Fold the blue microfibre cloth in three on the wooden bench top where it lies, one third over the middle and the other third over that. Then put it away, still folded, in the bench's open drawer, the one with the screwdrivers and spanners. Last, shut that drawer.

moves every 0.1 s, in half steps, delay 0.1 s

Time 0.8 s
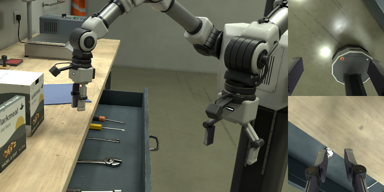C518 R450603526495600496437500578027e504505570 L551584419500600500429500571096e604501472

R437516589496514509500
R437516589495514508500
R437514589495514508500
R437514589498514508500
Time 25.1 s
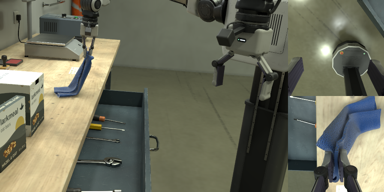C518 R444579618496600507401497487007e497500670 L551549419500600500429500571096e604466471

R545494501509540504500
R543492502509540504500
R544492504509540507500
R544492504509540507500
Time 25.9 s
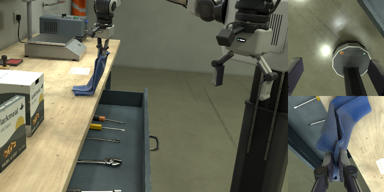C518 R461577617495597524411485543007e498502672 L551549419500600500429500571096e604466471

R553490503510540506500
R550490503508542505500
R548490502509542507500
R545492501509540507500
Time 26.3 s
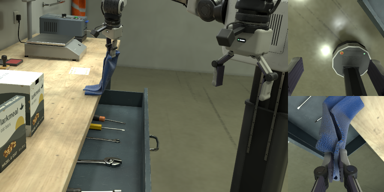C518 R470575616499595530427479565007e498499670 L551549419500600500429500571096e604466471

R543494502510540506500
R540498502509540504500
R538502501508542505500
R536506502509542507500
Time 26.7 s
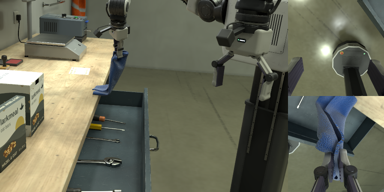C518 R478575616504593536448471580007e497491665 L551549419500600500429500571096e604466471

R533510501509540507500
R536520502509540507500
R539532500509540507500
R538552501509540507500
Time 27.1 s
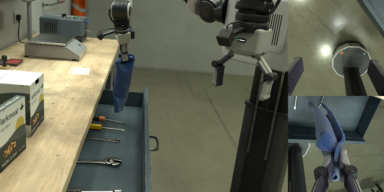C518 R484579616510591540473464589007e495486660 L551549419500600500429500571096e604466471

R532566499509540507500
R525566499506534506500
R518552499505526504500
R512528500501514502500
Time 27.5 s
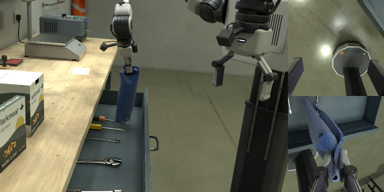C518 R490591616517589542497457590007e490484647 L551550419500600500429500571096e604466471

R507508500498506501500
R505498501
hold
hold
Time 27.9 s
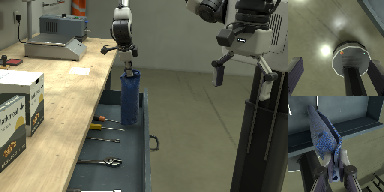C518 R491594616518589542501458591007e488485644 L551549419500600500429500571096e604466471

hold
hold
R500496500
hold
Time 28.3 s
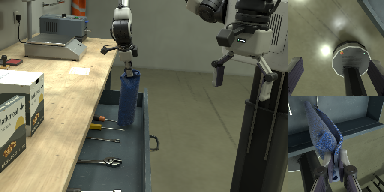C518 R490594616518589542501458591007e488485644 L551550419500600500429500571096e604466471

hold
hold
R503498501
hold
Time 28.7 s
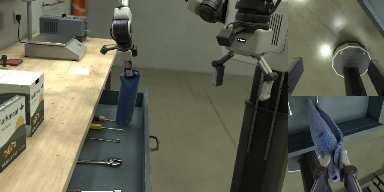C518 R490594616518589541501458591007e488485644 L551549419500600500429500571096e604466471

hold
hold
hold
hold
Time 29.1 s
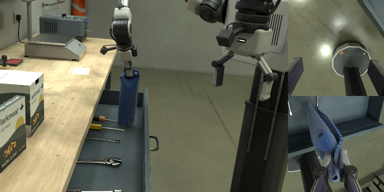C518 R490594616518589542501458591007e488485644 L551549419500600500429500571096e604466471

hold
hold
hold
hold
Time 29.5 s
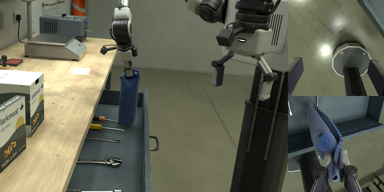C518 R490594616518589542501458591007e488485644 L551549419500600500429500571096e604466471

hold
hold
hold
hold
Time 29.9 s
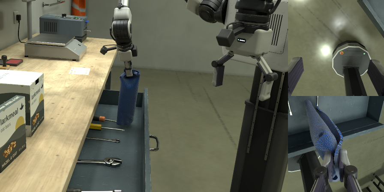C518 R490594616518589542501458591007e488485644 L551549419500600500429500571096e604466471

hold
hold
hold
hold
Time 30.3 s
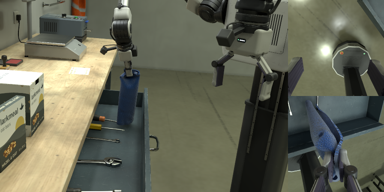C518 R490594616518589542501458591007e488485644 L551549419500600500429500571096e604466471

hold
hold
hold
hold
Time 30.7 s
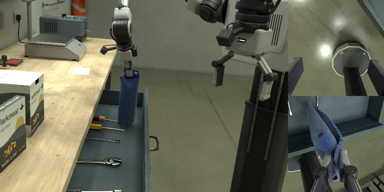C518 R490594616518589542501458591007e488485644 L551549419500600500429500571096e604466471

hold
hold
hold
hold
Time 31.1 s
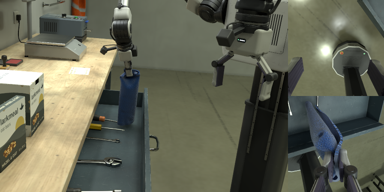C518 R490594616518589542501458591007e488485644 L551549419500600500429500571096e604466471

hold
hold
hold
hold
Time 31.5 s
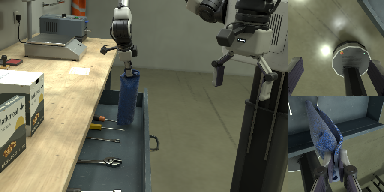C518 R490594616518589542501458591007e488485644 L551549419500600500429500571096e604466471

hold
R503520486500502500500
R503544470
R503564454502502499500
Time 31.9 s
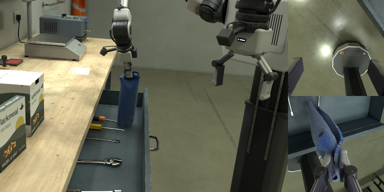C518 R490597614519589541501458591007e487485641 L551549420500600500429500571096e604466471

R501574443
R502580441499502498500
R501580443496502498500
R501578443495502499500
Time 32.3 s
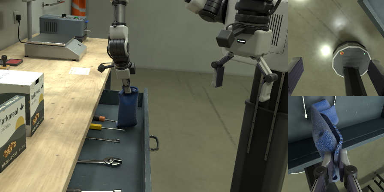C518 R490612603520588543501456590007e483487607 L551550419500600500429500571096e604466471

R502576441492502498500
R503572438487502498500
R503570438484502496500
R501566439482502497500
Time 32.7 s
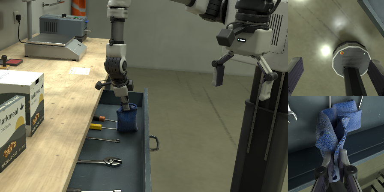C518 R490625593522589540501459591007e484499585 L551549419500600500429500571096e604466472

R500562437480504498500
R501560434480504498500
R501556434482502497500
R503548438
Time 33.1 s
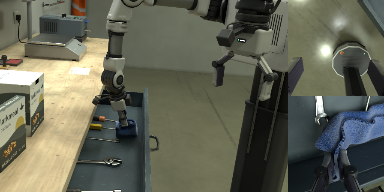C518 R489638581525592530501469595007e486510575 L551549419500600500429500571096e604466472

R502542441
R502538441496502500500
R502534441
R502530445
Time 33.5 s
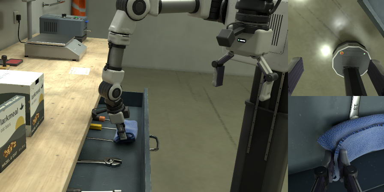C518 R489647569526593526501472596007e491520566 L551550419500600500429500571096e604466472

R503526454
R503516473
R501504490
hold
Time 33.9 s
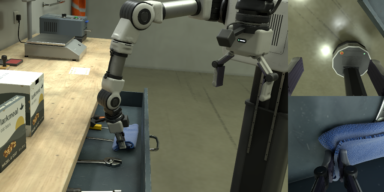C518 R489653559526593526502473596007e495527560 L551550419500600500429500571096e604466472

hold
hold
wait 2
R501500502
hold
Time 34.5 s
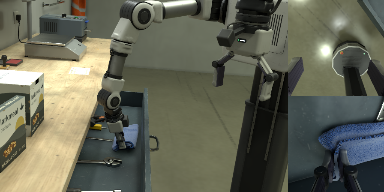C518 R489653559526593525502474596007e495527560 L551550419500600500429500571096e604466472

hold
R501498502
hold
hold
R501498502500498500539
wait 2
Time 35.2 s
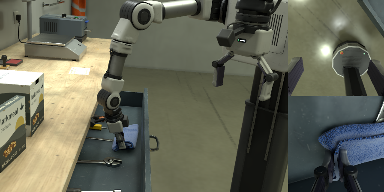C518 R489653559526593525502474596007e495527560 L551549419500600500429500571096e604466472

R503498501
hold
hold
R501494490
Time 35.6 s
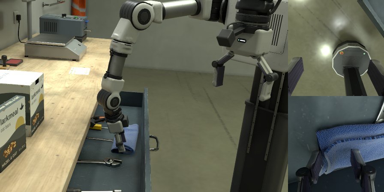C518 R489653559526593525501474596046e495527560 L551549419500600500429500571096e604466472

R503488473
R504474460
R507458461
R508440474
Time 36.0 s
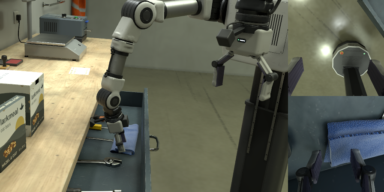C518 R489651555526593525501474596046e497526558 L551549419500600500429500571096e604466472

R513422490
R519410505
R525406511
R530406515
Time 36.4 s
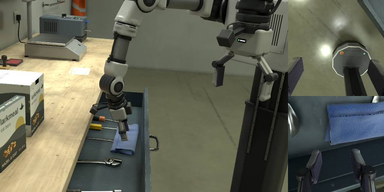C518 R491637552526593525501474597046e498512556 L551550419500600500429500571096e604466472

R534412517
R531424517
R526442512
R518462510
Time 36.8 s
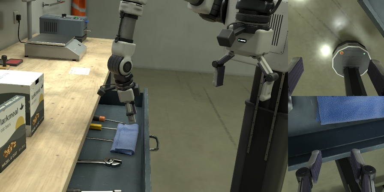C518 R498619555525594525501474597046e500494558 L551549419500600500429500571096e604466472

R509482507
hold
hold
hold
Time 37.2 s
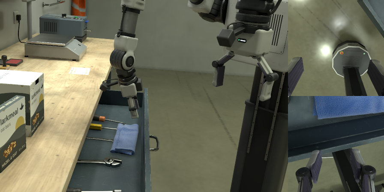C518 R499615555526593525501474597046e501489559 L551549419500600500429500571096e604466472

R529504501497500502460
R559510502494500506460
R592516501491498508460
R603520501489498509500
